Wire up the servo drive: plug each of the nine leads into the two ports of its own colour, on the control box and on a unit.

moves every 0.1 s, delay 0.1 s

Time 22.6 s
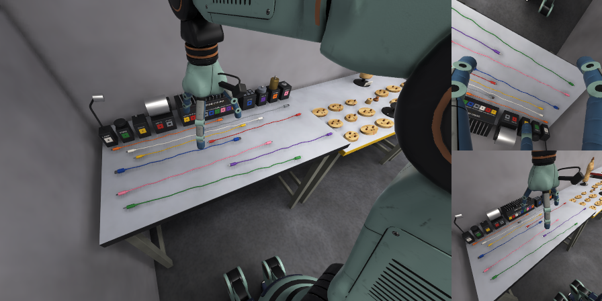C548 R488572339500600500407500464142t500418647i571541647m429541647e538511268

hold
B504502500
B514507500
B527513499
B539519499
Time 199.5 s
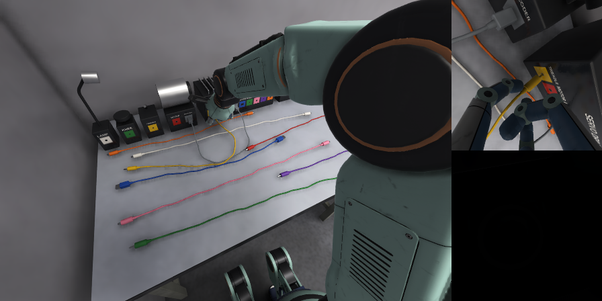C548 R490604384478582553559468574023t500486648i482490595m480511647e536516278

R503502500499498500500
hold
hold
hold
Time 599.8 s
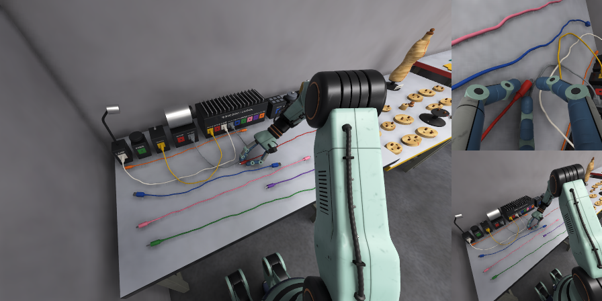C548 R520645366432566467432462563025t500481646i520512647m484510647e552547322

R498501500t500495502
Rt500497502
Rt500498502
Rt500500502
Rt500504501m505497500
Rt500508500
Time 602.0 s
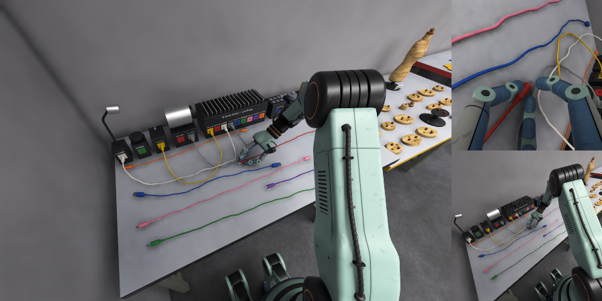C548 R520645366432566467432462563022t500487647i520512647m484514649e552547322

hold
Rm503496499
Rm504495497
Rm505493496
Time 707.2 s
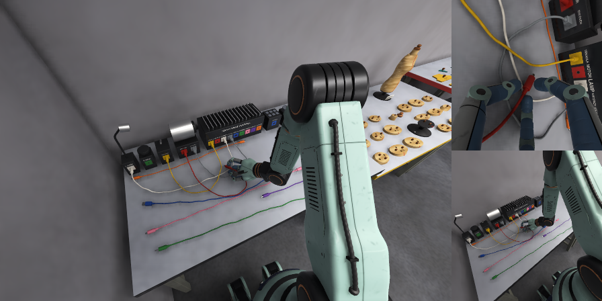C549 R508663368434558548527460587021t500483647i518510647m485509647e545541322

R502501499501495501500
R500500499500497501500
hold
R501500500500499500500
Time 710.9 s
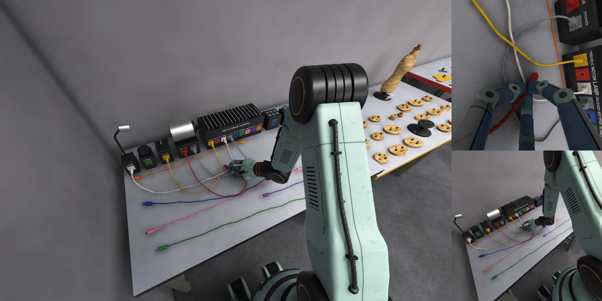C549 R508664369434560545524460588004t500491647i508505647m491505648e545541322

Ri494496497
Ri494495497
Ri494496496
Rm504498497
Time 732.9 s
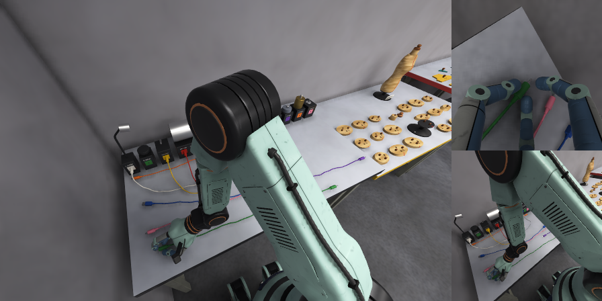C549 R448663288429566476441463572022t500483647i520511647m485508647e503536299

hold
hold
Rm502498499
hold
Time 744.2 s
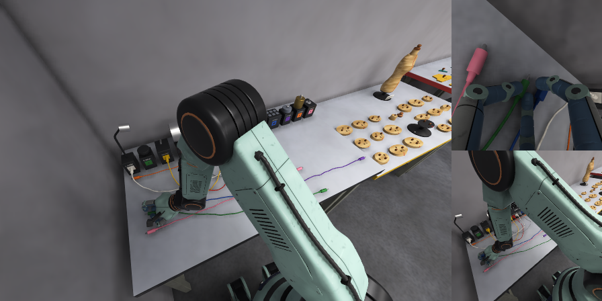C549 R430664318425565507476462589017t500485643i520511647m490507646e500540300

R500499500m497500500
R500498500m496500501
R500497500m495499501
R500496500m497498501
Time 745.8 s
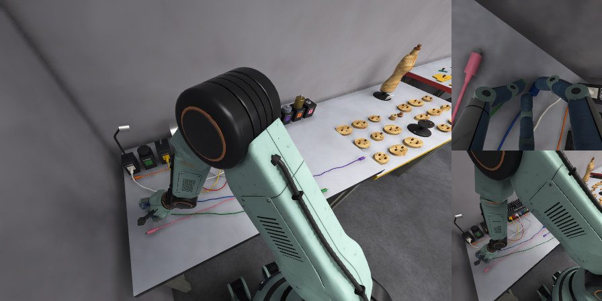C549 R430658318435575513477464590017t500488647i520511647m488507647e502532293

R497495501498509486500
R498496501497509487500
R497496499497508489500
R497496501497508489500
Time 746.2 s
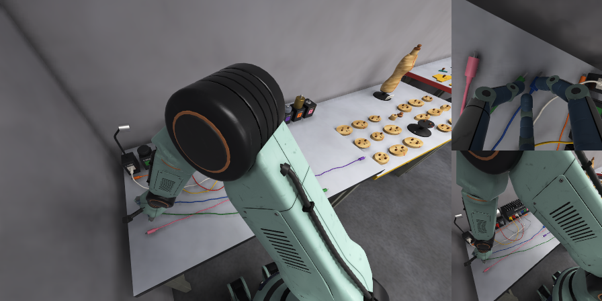C549 R430657319454587518482471594017t500488647i520511647m488507647e501529287

R498497502496510489500
R498497502495510488500
R498497501494510488500
R498498501494510489500
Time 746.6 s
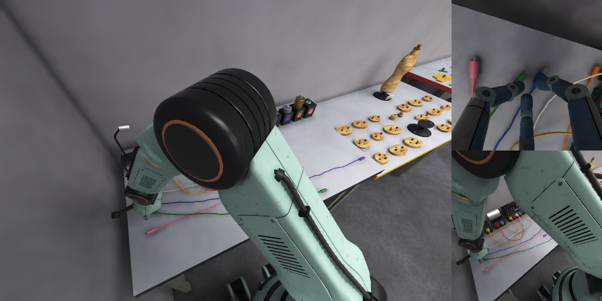C549 R429655319471594517491479597017t500488647i520511647m488507647e499530285

R498498502493510490500
R498498502492510491500
R498499502492510491500
R498500502493509492500
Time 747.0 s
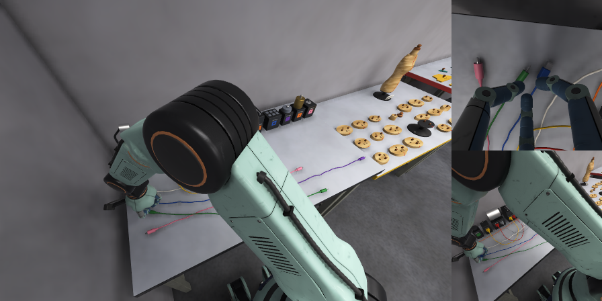C549 R429655319489599510504491599017t500488647i520511647m488507647e495534287

R498500502494507494500
R499501502496504496500
R500500501497503497500
hold
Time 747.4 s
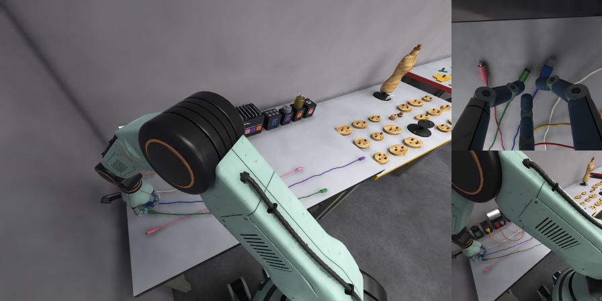C549 R428655320499600502514498599017t500488647i520511647m488507647e491539289

R500500501
hold
hold
Rt500497500i502502498m497502499
Rt500468500i521512500m471517500
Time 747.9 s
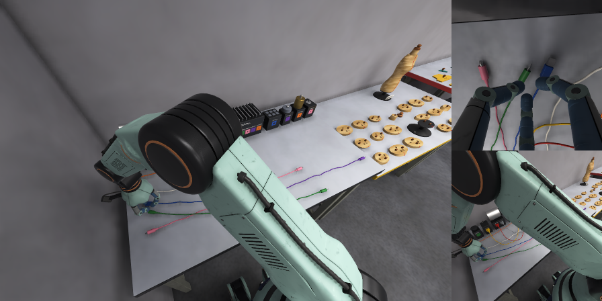C549 R428655320500600500516500599017t500488647i520511647m488507647e491539289

Rt500458500i531518500m461522500
Rt500453500i531518502m461522502
Rt500458499i532519500m465520499
Rt500471499m478513499
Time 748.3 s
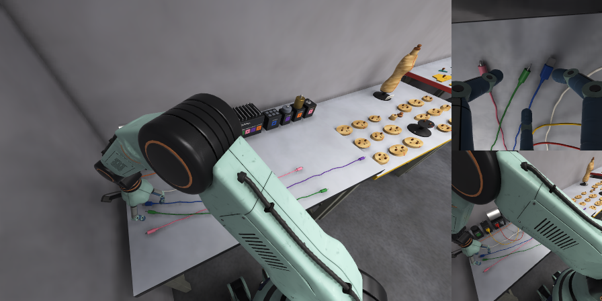C549 R428655320500600500516500599090t500448648i546527647m454526648e491539289

Rt500486499
Rt500495500i507504499m493504499
Rt500498500
Rt500497499
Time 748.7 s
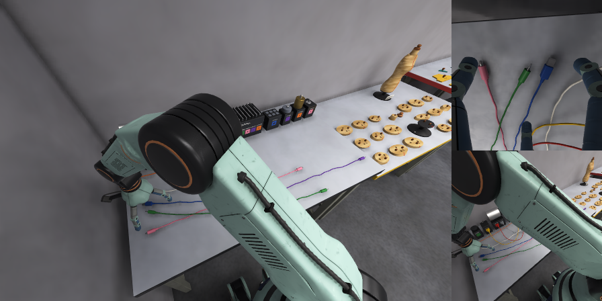C549 R428655320500600500516500599142t500419647i568540647m432539647e491539289

Rt500502499i498499500m502499500
Rt500512500i490494500m510494500
R500501500t500513500
R500503500t500511499i491495499m509495499
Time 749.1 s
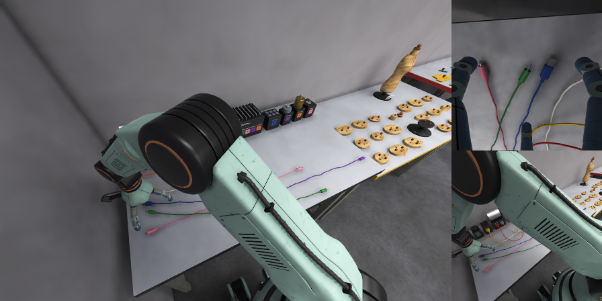C549 R428655320500600500516500599139t500422647i567539647m433538647e491539289

R500504500t500507499i491495499m509495499
R500505500500499500500t500505500i491494500m510495500
R500506501t500505500i490494500m511494500
R500506501t500506500i489494500m511494500
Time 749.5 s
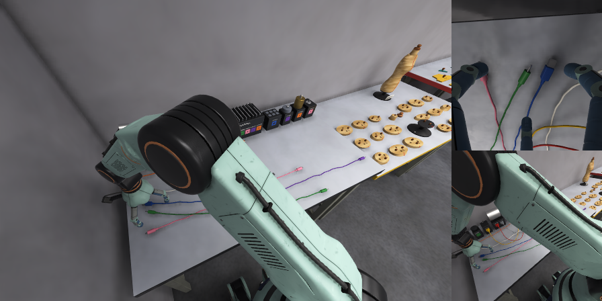C549 R428656320500600500515500599112t500435646i554531646m446531646e490540290

R500506500t500507500i490494500m510494500
R500506500500499500500t500508500i490494500m510494499
R501506500t500509500i490494495m510494495
R501505500t500509500i490494492m510494492
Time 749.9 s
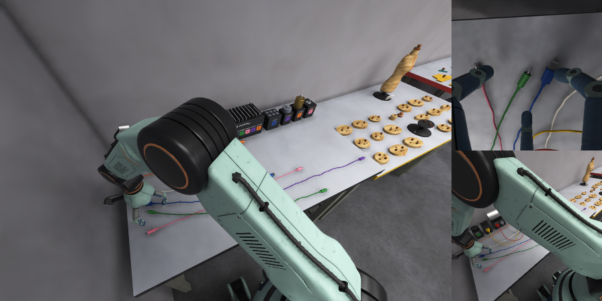C549 R428659320500600500514500599087t500443646i542524647m458524646e489542290

R501504500t500509500i488493487m512493487
R500503500t500511495i490494490m510494490
Rt500512492i490495494m510494494
Rt500512489i491495498m508495498
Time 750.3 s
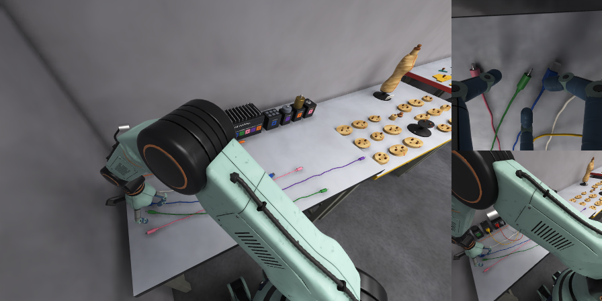C549 R429661320500600500514500599057t500455645i528516635m473516634e489542291

Rt500513491i495497500m505497500
Rt500510494i496498500m503498500
Rt500507497m502499500
Rt500505499
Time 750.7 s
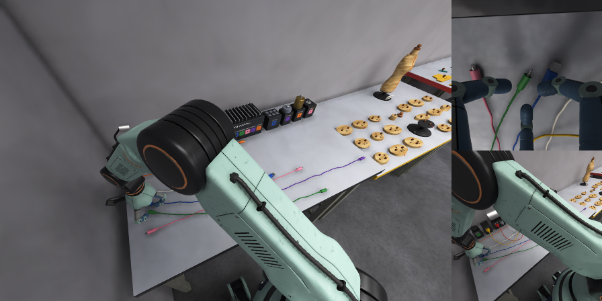C549 R429661320500600500514500599035t500471634i520512633m480512633e489543291

Rt500504500
Rt500494501i498498498m502499499
Rt500502501i496497501m504498501
Rt500506503i492495503m508495503
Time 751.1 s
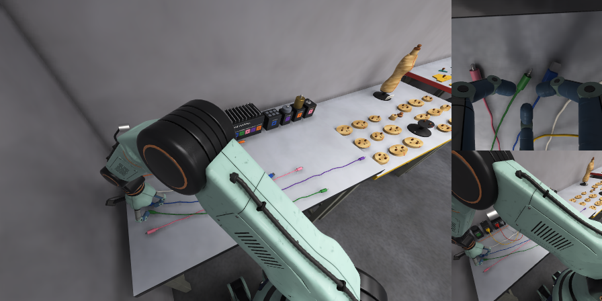C549 R429661320500600500514500599030t500475633i519511632m481511632e489543291

Ri491495502m508495502
Rt500504502i491495502m509495502
Rt500501502i491495501m509495501
Rt500499502i493496502m507496502
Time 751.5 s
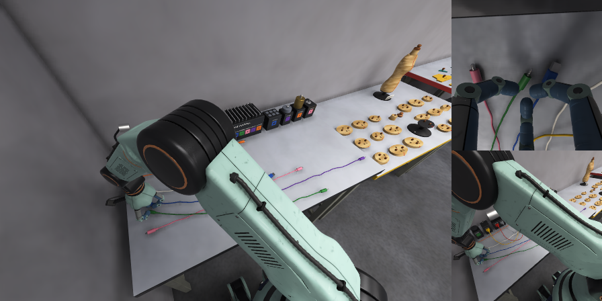C549 R429661320500600500514500599013t500480636i510506635m489506635e489543291

Ri497499503m503498503
Rt500499501i500501504m500500504
Rt500499502i502502505m499502505
Ri503502505m498502505
Ri504502505m497503505
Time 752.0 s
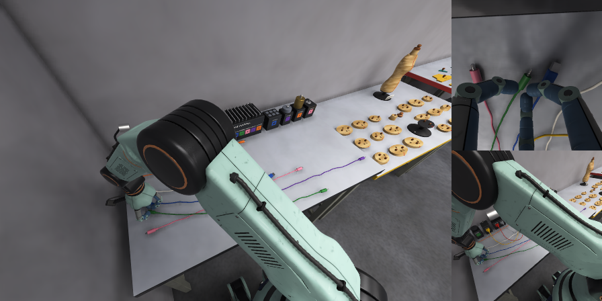C549 R429661320500600500514500599011t500479639i508504642m492504642e489543291

Rt500499502i503502504m497502504
Rt500496504i502501502
Rt500496504
R500501500t500497502
Rt500496502
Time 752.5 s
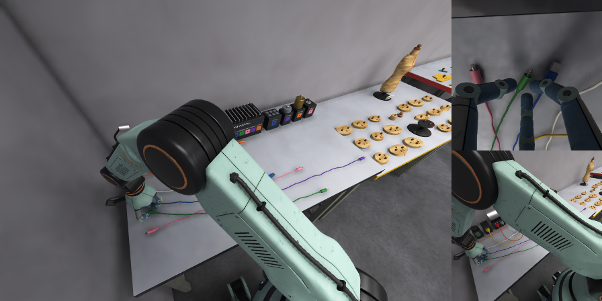C549 R429661320500600500514500599019t500475644i512507647m489507647e489543291

R500502501t500496502
R499502502500499500500
R499503502t500498502
R500503502t500499501
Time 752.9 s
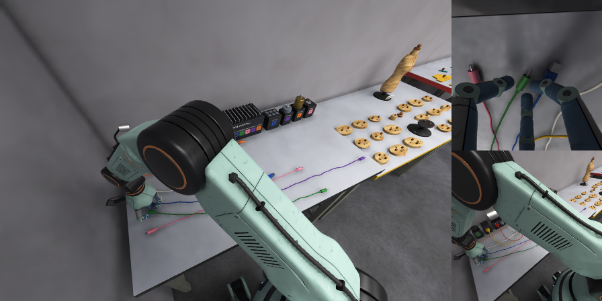C549 R429662321500600500513500599021t500471646i512507647m489507647e488543291

R500504502
R500505501
R499504500
R500503500
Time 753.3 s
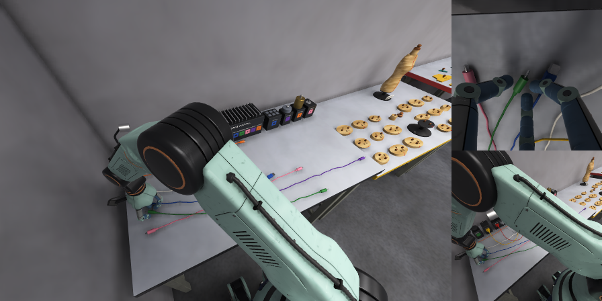C549 R428663321500600500513500599022t500470647i512507647m489507647e488544292

hold
hold
R500501500
hold
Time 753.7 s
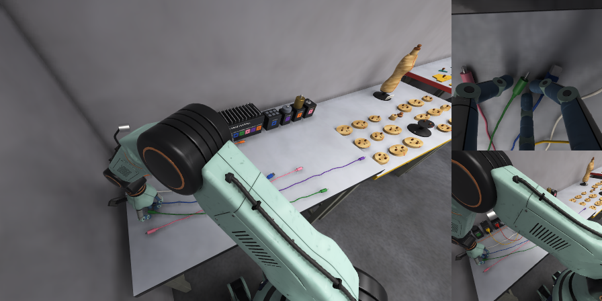C549 R428664321500600500513500599022t500470647i512506647m489507647e487545292

hold
hold
R501501499
hold
R500501498
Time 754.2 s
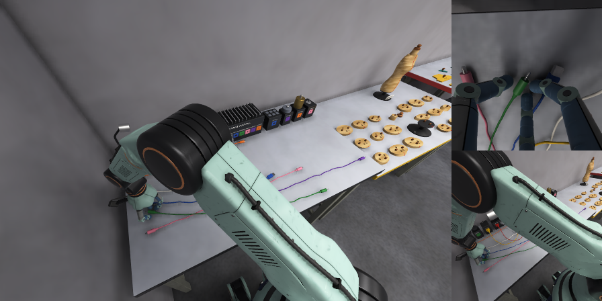C549 R429665321500600500513500599022t500470647i512506647m489507647e487545292

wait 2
Rm499500500
Rm498500500
Rt500502501i498500500
Rm501498500
Rm502499500
Rt500502501
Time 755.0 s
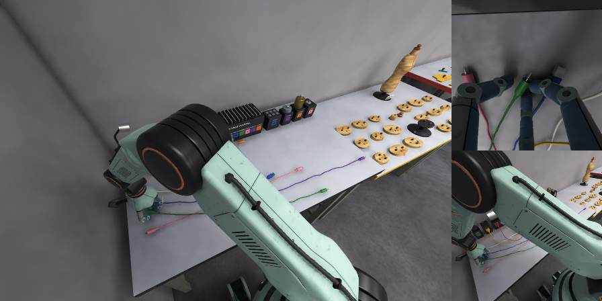C549 R429665321500600500513500599021t500471648i511506647m488507647e487545292

hold
hold
R500502501
hold
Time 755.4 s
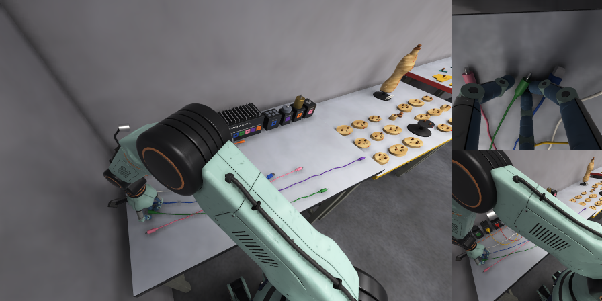C549 R428665321500600500513500599019t500472649i510506647m489506647e487545292

R500502501500500500500
hold
hold
R500502500
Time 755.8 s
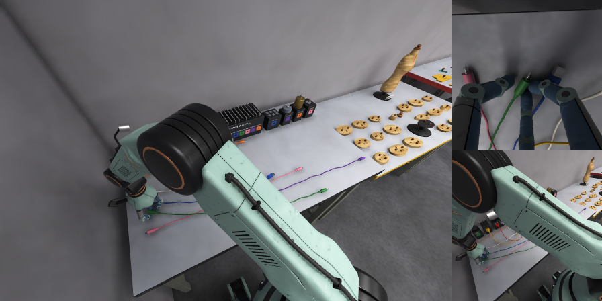C549 R428665321500600499513501599019t500472649i510506647m490506647e487545292

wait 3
R500501501
R500500501
Rt500501500
hold
Rt500501500
hold
hold
R500500500t500501501
hold
Rt500501500
Rt500501500
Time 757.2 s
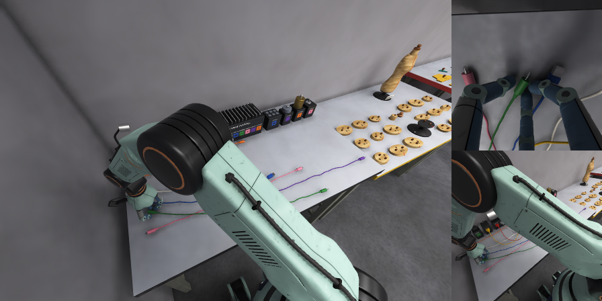C549 R429664321500600500513500599017t500474649i510506647m490506647e487545292

Rt500496500
hold
hold
Rt500496500
Rt500496500
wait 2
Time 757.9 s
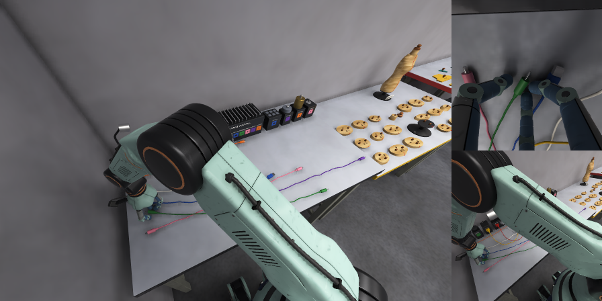C549 R429664321500600500513500599021t500468649i510506647m490506647e487545292

Rt500500501
Rt500502501
hold
Rt500503500
Rt500504499
Rt500505499
Rt500503499
R500501500t500500499
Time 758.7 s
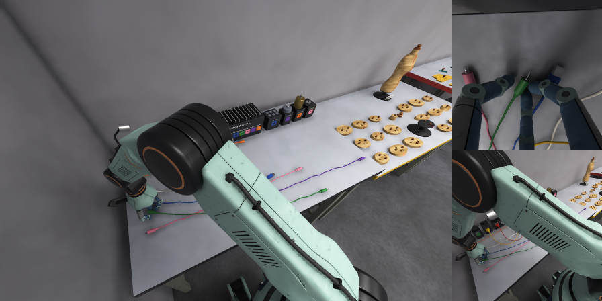C549 R429664321500600500513500599019t500472649i510506647m490506647e487545292

R500501499t500498499
R500501499t500496500
R500501500t500494501
R500501500
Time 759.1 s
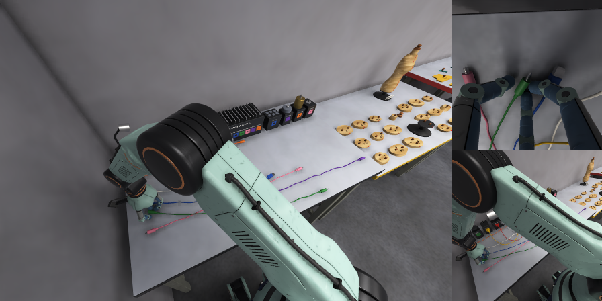C549 R429665321500600500513500599019t500471648i510506647m490506647e487545292

Rt500497501
Rt500500501
Rt500502501
Rt500503500
Rt500504500
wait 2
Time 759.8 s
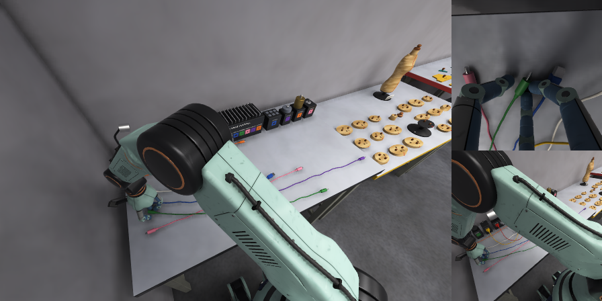C549 R428664321500600499513501599018t500472649i510506647m490506647e487545292

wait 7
R501500500
R501499500
Rt500501500
R500499500
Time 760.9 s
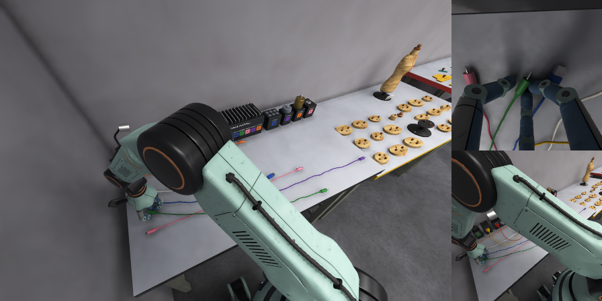C549 R429664321500600500513500599017t500474649i510506647m490506647e488544292

R500499500
hold
hold
Rt500499499
Rt500498499
hold
Rt500500499
Rt500502499
Rt500502499
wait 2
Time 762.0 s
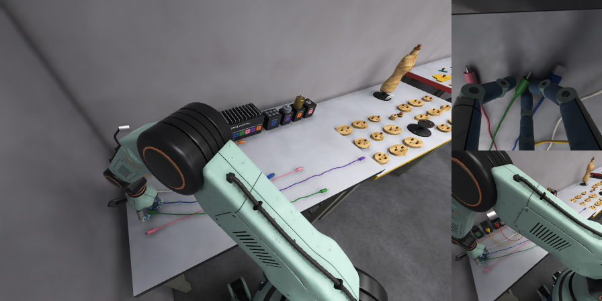C549 R429664321500600500513500599017t500475647i510506647m490506647e488544291

hold
R500501501
hold
R500502501
R500502500
hold
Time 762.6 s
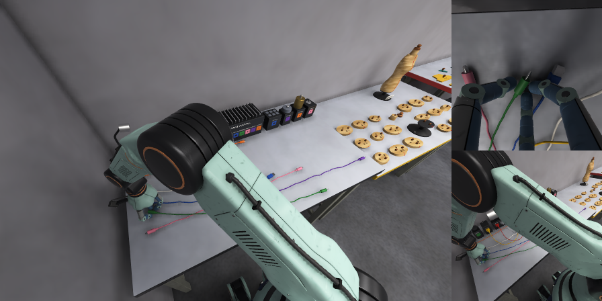C549 R429665321500600500513500599016t500475647i510506647m490506647e487545292

hold
hold
Rt500502501
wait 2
R500501500t500502501
hold
Rt500502500
Rt500502500
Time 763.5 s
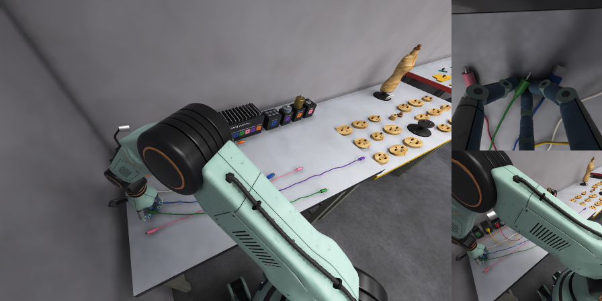C549 R429665321500600500513500599015t500478648i510506647m490506647e487545292

hold
Rt500502500
hold
hold
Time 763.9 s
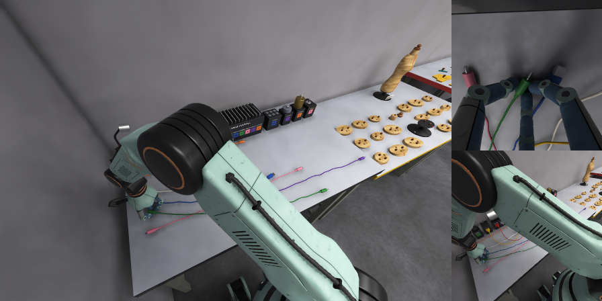C549 R429665321500600500513500599014t500479649i510506647m490506647e487545292

hold
hold
R500500501
R500498501
R500495501
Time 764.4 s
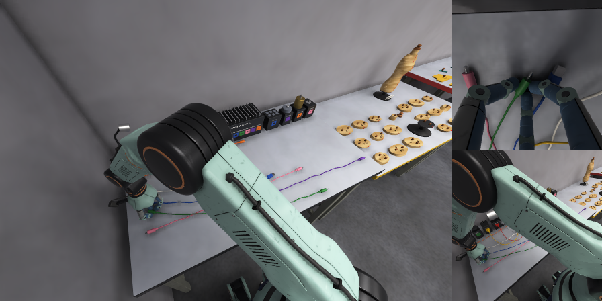C549 R429664321500600500513500599014t500479649i510506647m490506647e487545292

R500493500t500502500
R499492500
R499493500i500499500
hold
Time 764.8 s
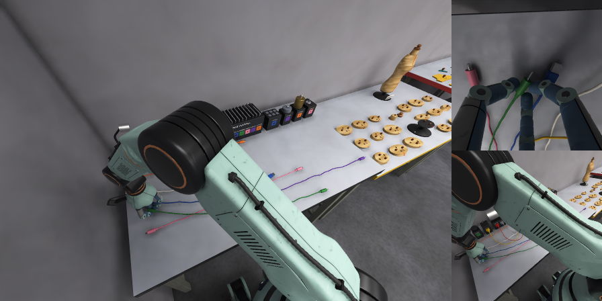C549 R429662321500600500513500599014t500480649i510507647m490506647e488543291

Rm501499499
Ri501498500
Rm501498499
Ri501498500
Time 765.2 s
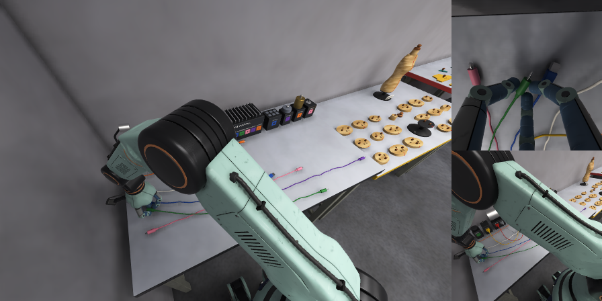C549 R429661321500600500513500599013t500480649i510506647m490506646e489543291

R500499501m500498500
R499499502i500499499
R497500504i499500499m499498500
R495501506m499499500
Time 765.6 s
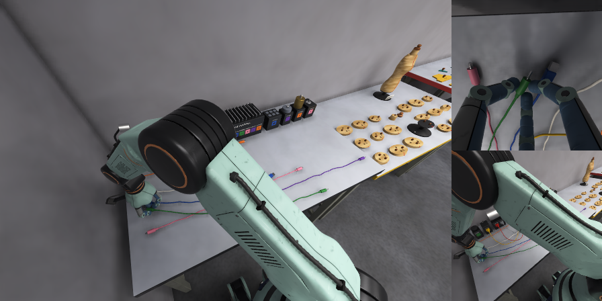C549 R428661321500600500513500599013t500480649i511505647m490506647e489543291

R494501508i499501500
R493501509
R492500510
R493499510i501499501m501501500
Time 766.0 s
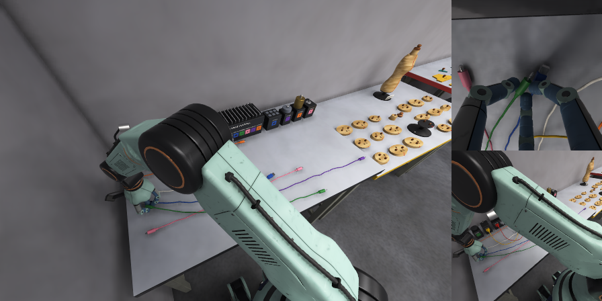C549 R426661325500600500513500599013t500480649i510507646m489505647e487546293

R493499510i501498501
R495500510i501497501m502501500
R498502507501499500500i501497500
R502503503i500498499m500499500
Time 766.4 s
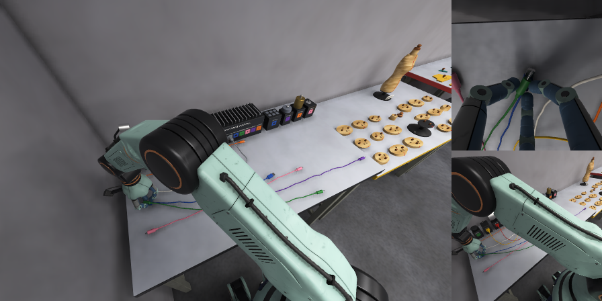C549 R423661329500600500513500599014t500480649i511506647m490507647e486549294

Ri501500500
R502502501i501502500m498498500
Ri500503500m497498500
R500501500i499503500
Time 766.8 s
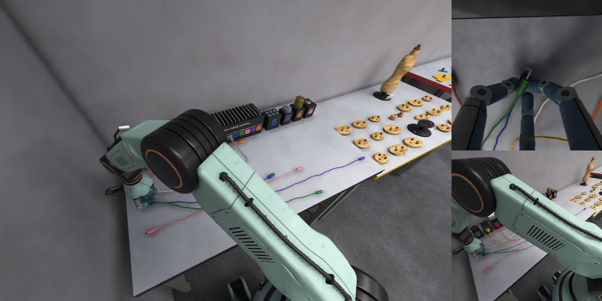C549 R424661330500600501512499599013t500480649i511505647m491507647e486549295

Ri499502499
hold
hold
Ri500497500m502500500
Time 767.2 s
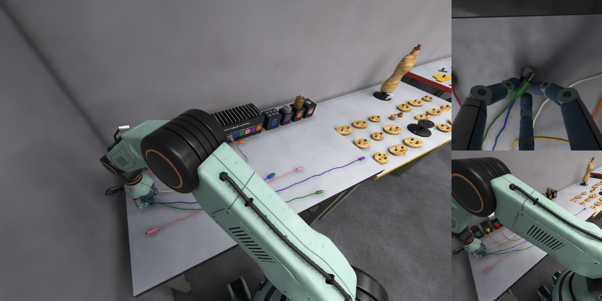C549 R424662330500600501512499599014t500480649i510508646m489506647e486549295

Rm503500500
R501501499m503501500
Ri500497500
R500502499i500496500m501499500
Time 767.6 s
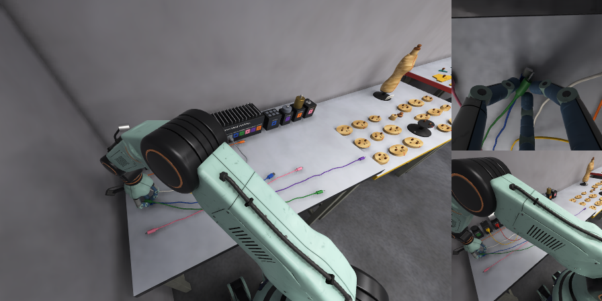C549 R424662330500600501512499599013t500480649i511507647m491507647e486549295

R500503499m500498500
Ri499500500m498498500
R500502499m497498500
Ri498501499m497498500
